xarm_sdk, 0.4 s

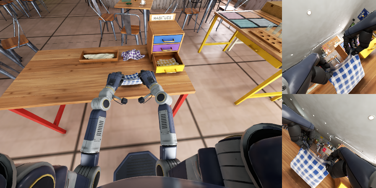R 581 -54 169, 69 25 -68, 64 23 74, 0, tips 17 47 121, 23 59 126, 5 59 126, -13 52 122, -27 54 109. L 584 65 170, 69 -26 -68, -63 24 -74, 0, tips 16 -43 122, 19 -56 126, 4 -53 124, -12 -48 121, -27 -49 110. Base. Head -6 54. Camera 105 -7 662, 58 -6 -81, -10 -100 0
right.set_servo_cartesian([581.4, -54.4, 169.1, 132.7, 0.3, 109.8])
right.set_gripper_position(0)
right.move_thumb(16.8, 47.0, 120.6)
right.move_index(23.1, 59.0, 126.0)
right.move_middle(4.7, 58.7, 125.7)
right.move_ring(-12.7, 52.1, 121.7)
right.move_little(-27.1, 53.6, 109.3)
left.set_servo_cartesian([583.5, 64.7, 170.5, -132.5, 0.0, -110.4])
left.set_gripper_position(0)
left.move_thumb(16.5, -43.5, 122.2)
left.move_index(18.5, -56.1, 126.1)
left.move_middle(4.0, -52.5, 124.2)
left.move_ring(-12.1, -47.5, 121.2)
left.move_little(-27.2, -49.4, 109.5)
base.move(0.0, 0.0, 0.0)
head.move(-5.6, 54.4)

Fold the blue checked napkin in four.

right.set_servo_cartesian([589.2, -54.4, 219.7, 133.2, 0.1, 109.8])
right.move_thumb(18.5, 65.6, 111.1)
right.move_index(20.3, 40.7, 118.6)
right.move_middle(4.9, 49.0, 121.3)
right.move_ring(-12.7, 52.0, 121.7)
left.set_servo_cartesian([590.1, 63.8, 222.1, -132.5, 0.0, -110.4])
left.move_thumb(18.8, -66.8, 110.3)
left.move_index(19.6, -35.3, 117.2)
left.move_middle(4.3, -46.1, 121.5)
left.move_ring(-12.1, -47.9, 121.2)
left.move_little(-27.1, -49.9, 109.5)
